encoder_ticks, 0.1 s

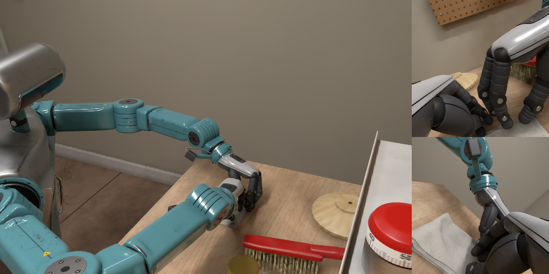R joints 134 70 -117 108 -62 29 156, 596 -242 30, 25 27 -93, 63 68 37, 11, tips 15 34 125, 21 60 125, 4 60 125. L joints 105 -8 -83 53 83 -37 30, 642 -225 17, -7 -49 -87, -78 57 -26, 0, tips 13 -56 119, 21 -49 125, 5 -40 119. Torso joints 133. Camera 330 -939 642, 25 84 -48, 95 -31 -5
3571,2843,716,3276,1344,2373,3821,11,15,34,125,21,60,125,4,60,125,3241,1952,1102,2646,2996,1632,2385,0,13,-56,119,21,-49,125,5,-40,119,133

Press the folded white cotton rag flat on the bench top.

3571,2843,716,3275,1345,2373,3820,12,15,34,125,21,60,125,4,60,125,3241,1951,1102,2646,2997,1632,2384,0,16,-57,121,20,-40,121,5,-43,123,133
